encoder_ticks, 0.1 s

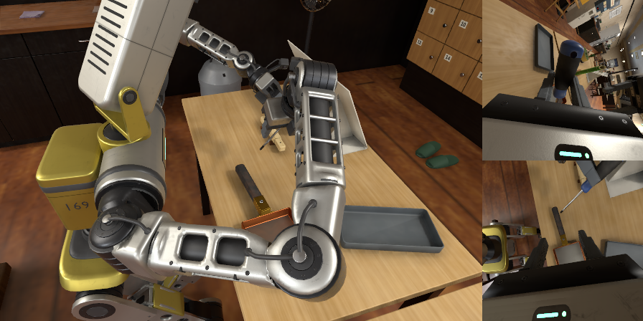R joints 107 32 -73 101 -59 82 -18, 371 -1 310, -5 52 -85, 100 9 -1, 60. L joints -34 114 33 123 -23 13 -6, 457 142 253, 51 -78 -37, -38 -59 71, 31. Torso joints 298. Base. Camera 177 -550 732, 14 73 -67, 98 -18 1
3264,2408,1220,3203,1376,2978,1846,60,1662,3348,2424,3452,1791,2201,1983,31,298,0,0,2048

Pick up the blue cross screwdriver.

3262,2409,1219,3206,1374,2976,1846,60,1601,3348,2528,3433,1685,2353,1872,21,300,0,0,2048
